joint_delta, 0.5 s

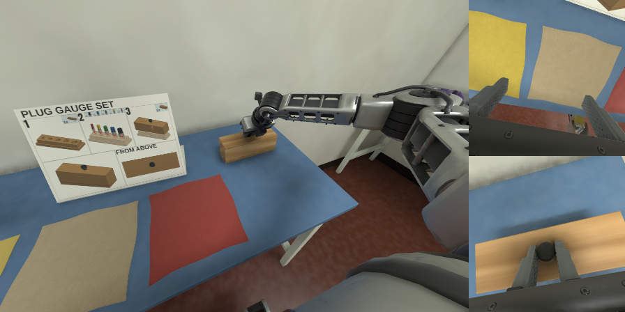R joints 85 51 -96 91 -120 54 49, 600 -268 963, 58 2 -82, 3 -100 0, 25. L joints -25 114 25 102 111 -84 21, 396 404 1088, 0 0 -100, 0 -100 0, 110. Torso joints 453. Base. Head -20 43. Camera 118 -28 1332, 69 -25 -68, -34 -94 0

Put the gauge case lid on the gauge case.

R491499500496490491504475 L497502501498501501500500 B500500500 E501500
